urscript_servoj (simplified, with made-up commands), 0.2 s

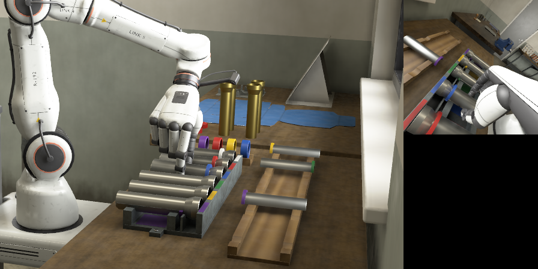R joints -30 -13 124 -65 108 92, 387 49 52, 0 2 -100, -1 -100 -2, 21, tips 22 37 177, 22 94 178, 9 64 89, -15 61 79, -31 60 73. Torso joints 342. Camera 750 -1450 495, -20 95 -23, 97 22 5
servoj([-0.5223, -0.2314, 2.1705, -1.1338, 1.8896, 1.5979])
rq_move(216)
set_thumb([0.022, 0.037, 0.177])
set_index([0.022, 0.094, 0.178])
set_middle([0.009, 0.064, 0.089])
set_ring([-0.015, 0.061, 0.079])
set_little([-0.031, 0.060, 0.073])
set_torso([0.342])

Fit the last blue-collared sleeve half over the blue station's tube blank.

servoj([-0.5209, -0.2314, 2.1715, -1.1327, 1.8872, 1.5987])
rq_move(242)
set_thumb([0.022, 0.038, 0.177])
set_index([0.022, 0.093, 0.178])
set_ring([-0.014, 0.060, 0.079])
set_little([-0.030, 0.059, 0.073])
